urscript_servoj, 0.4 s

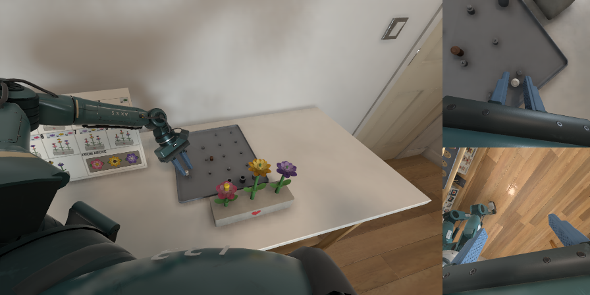R joints 121 1 82 107 59 87 70, 230 -542 1149, 0 0 -100, 0 -100 0, 110. L joints 90 69 -121 91 -56 57 -95, 408 328 856, -8 -49 -87, -99 15 0, 26. Torso joints 424. Base. Head 26 44. Camera 103 36 1356, 65 31 -70, 44 -90 0
servoj([2.1084, 0.0143, 1.4323, 1.8754, 1.0213, 1.5232, 1.2268]) # right
rq_move(0) # right
servoj([1.5728, 1.2007, -2.1076, 1.5943, -0.9712, 0.9961, -1.6557]) # left
rq_move(195) # left
set_torso([0.424])
set_base([0.000, 0.000, 0.0000])
set_head([0.4525, 0.7696])

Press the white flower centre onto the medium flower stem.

servoj([1.5511, 1.1925, -2.1077, 1.5834, -0.9683, 0.9785, -1.6676]) # left
set_base([0.000, 0.000, -0.0004])
set_head([0.4512, 0.7691])
